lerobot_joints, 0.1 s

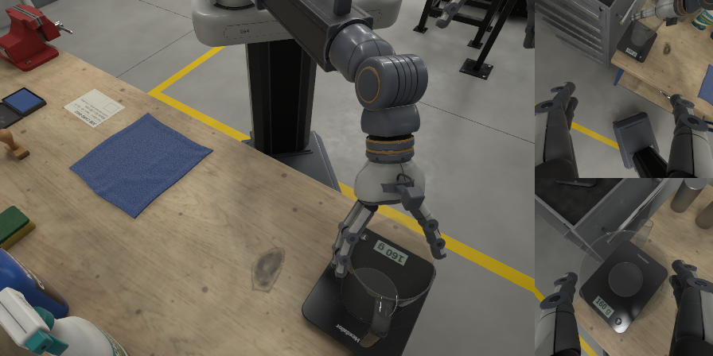R joints -12 93 251 -9 -59 106, 847 -37 156, 57 -2 -82, -4 -100 0, 126, tips 0 -75 146, 12 74 147, -12 73 147. L joints 14 117 50 24 -93 64, 569 200 329, 45 -30 -84, -34 -93 15, 126, tips 0 75 145, 12 -74 147, -12 -74 147. Torso joints 715. Camera 1034 -234 615, -62 8 -78, 16 99 -3
{"right_j1.pos": -11.7, "right_j2.pos": 92.9, "right_j3.pos": 251.1, "right_j4.pos": -8.8, "right_j5.pos": -59.2, "right_j6.pos": 106.1, "right_grip.pos": 100, "right_thumb_x.pos": 0.0, "right_thumb_y.pos": -75.2, "right_thumb_z.pos": 145.6, "right_index_x.pos": 11.5, "right_index_y.pos": 73.7, "right_index_z.pos": 146.5, "right_middle_x.pos": -11.5, "right_middle_y.pos": 73.3, "right_middle_z.pos": 146.7, "left_j1.pos": 14.3, "left_j2.pos": 116.6, "left_j3.pos": 50.1, "left_j4.pos": 24.0, "left_j5.pos": -93.0, "left_j6.pos": 64.4, "left_grip.pos": 100, "left_thumb_x.pos": 0.0, "left_thumb_y.pos": 75.2, "left_thumb_z.pos": 145.4, "left_index_x.pos": 11.5, "left_index_y.pos": -74.1, "left_index_z.pos": 146.5, "left_middle_x.pos": -11.5, "left_middle_y.pos": -74.1, "left_middle_z.pos": 146.5, "t1.pos": 715.0}

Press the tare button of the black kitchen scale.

{"right_j1.pos": -12.1, "right_j2.pos": 94.8, "right_j3.pos": 238.7, "right_j4.pos": -8.9, "right_j5.pos": -61.2, "right_j6.pos": 106.1, "right_grip.pos": 100, "right_thumb_x.pos": 0.0, "right_thumb_y.pos": -80.3, "right_thumb_z.pos": 143.0, "right_index_x.pos": 11.5, "right_index_y.pos": 78.8, "right_index_z.pos": 144.0, "right_middle_x.pos": -11.5, "right_middle_y.pos": 78.6, "right_middle_z.pos": 144.1, "left_j1.pos": 14.3, "left_j2.pos": 116.6, "left_j3.pos": 50.1, "left_j4.pos": 24.0, "left_j5.pos": -93.0, "left_j6.pos": 64.4, "left_grip.pos": 100, "left_thumb_x.pos": 0.0, "left_thumb_y.pos": 75.2, "left_thumb_z.pos": 145.4, "left_index_x.pos": 11.5, "left_index_y.pos": -74.1, "left_index_z.pos": 146.5, "left_middle_x.pos": -11.5, "left_middle_y.pos": -74.1, "left_middle_z.pos": 146.5, "t1.pos": 715.0}
